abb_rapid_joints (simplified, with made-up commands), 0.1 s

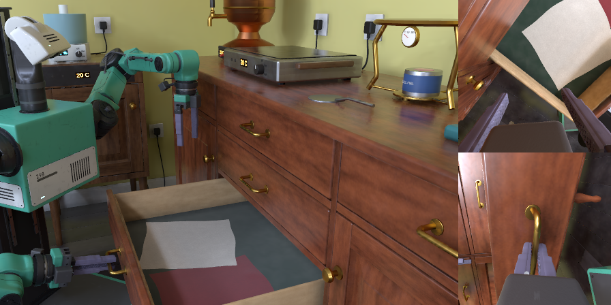R joints -24 81 -38 130 -133 -22 -98, 269 -39 491, 55 80 -23, -17 -17 -97, 9. L joints 40 126 -12 133 132 -93 28, 288 339 707, 0 0 -100, 0 -100 0, 80. Torso joints 354. Camera 892 -752 1077, -37 87 -32, 92 39 0
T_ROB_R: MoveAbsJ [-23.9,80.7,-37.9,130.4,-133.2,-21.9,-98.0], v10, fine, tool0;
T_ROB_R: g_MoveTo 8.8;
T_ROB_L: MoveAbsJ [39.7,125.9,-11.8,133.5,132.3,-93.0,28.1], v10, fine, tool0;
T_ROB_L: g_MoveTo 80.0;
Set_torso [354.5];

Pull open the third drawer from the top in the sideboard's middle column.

T_ROB_R: MoveAbsJ [-24.7,81.4,-38.1,130.3,-132.8,-23.1,-98.7], v40, fine, tool0;
T_ROB_R: g_MoveTo 0.0;
T_ROB_L: MoveAbsJ [39.8,126.0,-11.7,133.5,132.3,-93.0,28.1], v10, fine, tool0;
